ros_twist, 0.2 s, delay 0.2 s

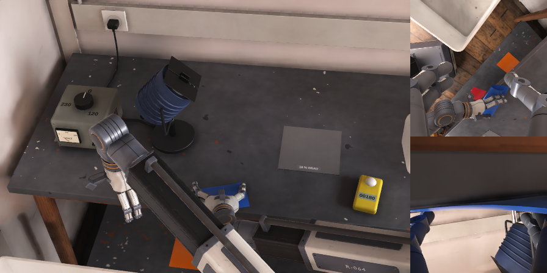R 686 -45 17, 79 -45 -41, 52 85 7, 122, tips 0 -71 145, 12 70 146, -12 67 147. L 633 258 243, 0 0 -100, 99 -16 0, 70, tips 0 45 145, 12 -43 147, -12 -43 147. Camera -282 581 1453, 59 -36 -73, -57 -82 -6

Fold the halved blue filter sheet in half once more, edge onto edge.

right_twist: {linear: {x: -0.001, y: -0.003, z: 0.000}, angular: {x: -0.01, y: 0.01, z: 0.00}}
right_gripper: {position: 0.126}
right_thumb: {thumb_x: 0.000, thumb_y: 0.006, thumb_z: 0.002}
right_index: {index_x: 0.000, index_y: 0.000, index_z: 0.000}
right_middle: {middle_x: 0.000, middle_y: 0.000, middle_z: 0.000}
left_twist: {linear: {x: 0.000, y: 0.000, z: 0.000}, angular: {x: 0.00, y: 0.00, z: 0.00}}
left_gripper: {position: 0.070}
left_thumb: {thumb_x: 0.000, thumb_y: 0.000, thumb_z: 0.000}
left_index: {index_x: 0.000, index_y: 0.000, index_z: 0.000}
left_middle: {middle_x: 0.000, middle_y: 0.000, middle_z: 0.000}
